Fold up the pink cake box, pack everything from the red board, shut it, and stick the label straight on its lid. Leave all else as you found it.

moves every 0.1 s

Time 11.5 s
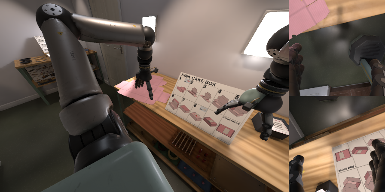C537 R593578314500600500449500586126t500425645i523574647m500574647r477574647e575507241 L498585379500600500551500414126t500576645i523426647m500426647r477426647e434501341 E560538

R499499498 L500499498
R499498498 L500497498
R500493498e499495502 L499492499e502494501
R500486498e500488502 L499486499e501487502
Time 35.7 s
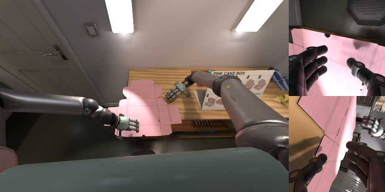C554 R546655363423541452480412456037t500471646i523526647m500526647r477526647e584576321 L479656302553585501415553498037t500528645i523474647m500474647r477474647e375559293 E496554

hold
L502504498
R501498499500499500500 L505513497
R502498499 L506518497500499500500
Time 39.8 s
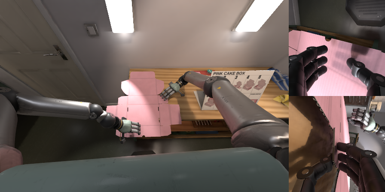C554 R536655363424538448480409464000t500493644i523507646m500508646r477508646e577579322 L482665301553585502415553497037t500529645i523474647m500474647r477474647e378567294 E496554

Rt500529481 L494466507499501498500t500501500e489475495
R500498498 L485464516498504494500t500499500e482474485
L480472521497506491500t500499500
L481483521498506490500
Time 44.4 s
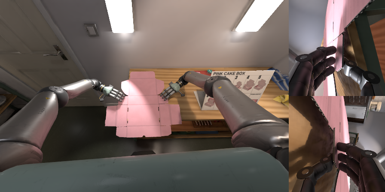C554 R536655363424538448480409464000t500493644i523507646m500508646r477508646e577578322 L452656360587535466476592532004t500512645i523491647m500491647r477490647e404580308 E496554

Lt500495500i500506500m500506500r500506500
Lt500495498i500502499m500502499r500503499
Lt500484491i500507496m500508496r500509495
Lt500473483i500512493m500513493r500515492
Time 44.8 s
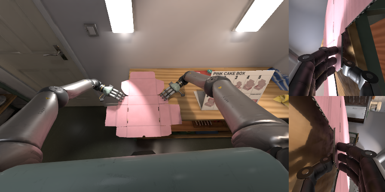C554 R536655363424538448480409464000t500493644i523507646m500508646r477508646e577579322 L452656360587535466476592532000t500510645i523494646m500493647r477492647e404580308 E496554

Lt500471480i500515492m500516491r500517490
R500499498502500501500 L499499499501500500500t500471481i500515492m500517491r500518491
R500502498507499503500 L499502499507501498500t500472482m500516492r500517492
R501505498513499505500 L499505500513502496500
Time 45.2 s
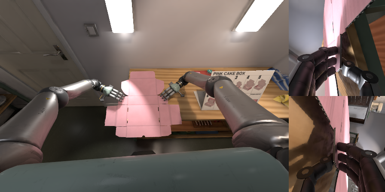C554 R536656363423539449483411458000t500493644i523508646m500507646r477507646e578578321 L452657361588535467479590538000t500508644i523494645m500494646r477493646e404581307 E496554

R501506498516498506500 L500507500516503494500
R501506498517498507500t500528482i500481491m500483492r500486494 L500507500518503494500
R500505498517497507500 L500506499518504494500
R500504497516497506500 L500504498518504495500
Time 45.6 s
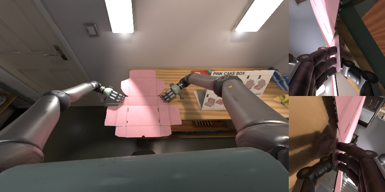C554 R536659363421542456494422437000t500492644i523509646m500507646r477506646e585576320 L452660361589534470490579560000t500509644i523493646m500494646r477494646e404585306 E496554

R500502496517497505500 L499503497518504495500
R500500496517496505500 L499502496518504495500i500518492r500514493
R501498495517496504500i500480490r500489495 L499500495518504496500
R501496494518497503500 L499497494519503498500
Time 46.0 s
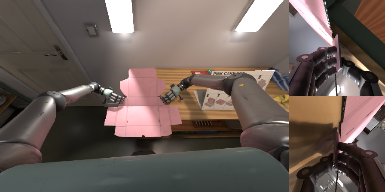C554 R536660361420547462503440420000t500492644i523509646m500507646r477506646e593572318 L452661360590536474499561579000t500509644i523492646m500494646r477495646e400584304 E496554

R501494494518498502500 L499495494519502499500
R501494493518498502500 L500493493519503499500
R501494493518497502500 L499493492519503499500
R501494493518497502500 L499493492519503499500
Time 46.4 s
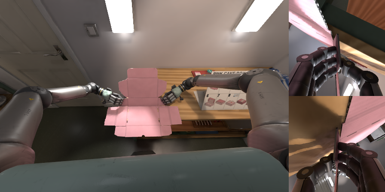C554 R536658360420552471507459409000t500492644i523509646m500507646r477506646e602564315 L452659358589540479503540591000t500509644i523492646m500494646r477495645e392575303 E496554

R501494492518497501500e519490490 L499494492519503499500
R501495490518496501500e519493487 L500495491519504499500
R501495489517495501500e516494488 L500495490519505500500
R501496489517495500500e514494489 L499496490518506500500e491484498
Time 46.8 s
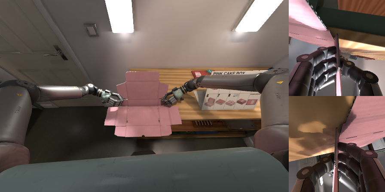C554 R536656356421558481514487402000t500493644i523509646m500507646r477506646e611559310 L452656354588545486510511599000t500508644i523492646m500494646r477495645e387566303 E496554

R501496489517494500500e514495489 L499497489518507501500e491486496
R501496489516494500500e514497488 L499497489518507501500i500520490m500516492r500512494e492485496
R501497489516494499500e513499488 L499498488518507502500e495485498
R501498488516493499500e512499488 L500498488517507502500e495484498
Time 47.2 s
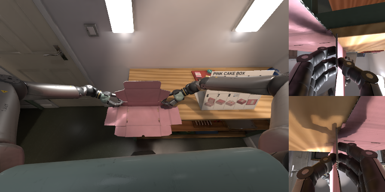C554 R536655352422562489523511403000t500493644i523508646m500507646r477506646e617557304 L452656350586550490520485597000t500508643i523492646m500494646r477496645e383559301 E496554

R501498488516493498500i500479489e511500488 L500499488516507503500e492487496
R500499487516493497500e511500488 L500499488517508504500e492488494
R500500486516493496500e510499489 L500500487517508505500e493488494
R500500485516493496500e510498488 L500500486517508506500e492487493
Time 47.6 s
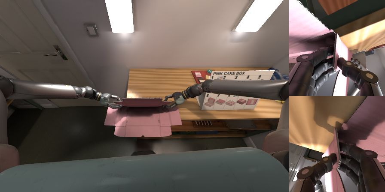C554 R536655347425566495532530410000t500493644i523508646m500507646r477507646e623557298 L452656346583556493531466589000t500508643i523492646m500493646r477495645e379553298 E496554

R500500485515493495500e509502489 L499501485516508506500e492490494
R501501484515493494500t500527483m500483491r500487494 L499502484516508507500t500474484i500521489m500517491e491491492
R501503482515493493500 L500504482515507508500e491492491
R501504481515494493500 L500504481515506508500e492491490
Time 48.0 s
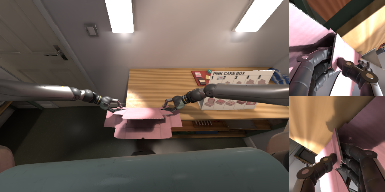C554 R536656340432573505546548425000t500493644i523508646m500508646r477507647e627556293 L453657338576566499545449573000t500507643i523492647m500493646r477495645e375549294 E496554

R501507479514495493500 L499507479515506509500e491495490
R501508478514495492500e508507486 L500508478515505509500e489498488
R501505485509497494500e506507489 L499505485510503507500e493500492
Rt500526484i500477487m500482491e501503498
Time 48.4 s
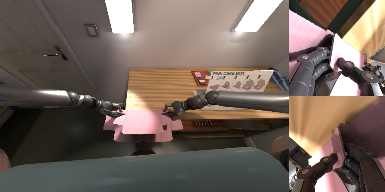C554 R536658334437577514553555436000t500494644i523510647m500508646r477506646e631558287 L453659333569572507554442560000t500507643i523491647m500493646r477496645e371547290 E496554

L498506497i500523487r500511495
hold
R501503499500500499500
hold
hold
hold
Ri500475486r500490495
Lt500475485i500524486r500510496
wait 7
Rt500525485i500475485m500482490
Lt500475486i500525486m500518491r500509496
hold
hold
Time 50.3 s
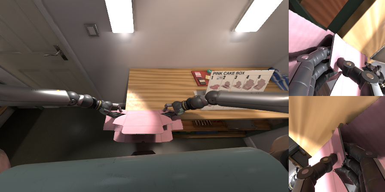C554 R536658334437577514553555436000t500493644i523510647m500508646r477505646e631558287 L453658333569572507555442560000t500508643i523491647m500494646r477497645e370547289 E496554

hold
hold
R501503502494503503500e499501502 L499505501494497497500e499512499
R502502504488506506500i500474484r500491496 L499504504488494494500i500526485r500508496e496522494
R502501506486508507500 L498503506486492492500e495527493
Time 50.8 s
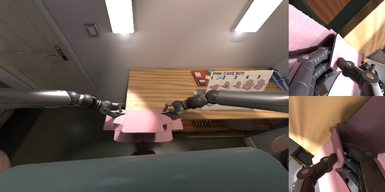C554 R536658334434574510548552429000t500494644i523508646m500508646r477507646e630559288 L453659333573568503549445567000t500508643i523492647m500494646r477495646e369551288 E496554

R501500508485508508500t500525486i500476486r500487494 L498502507486491492500i500524485m500518490r500511494e496526493
R501499507485508509500 L498501506486491492500t500476486i500522486r500513493e497525493
R501498506485509508500t500524486i500479487m500481490r500484492 L498500506486491491500e499522494
R501498505485509508500 L499499506486491491500
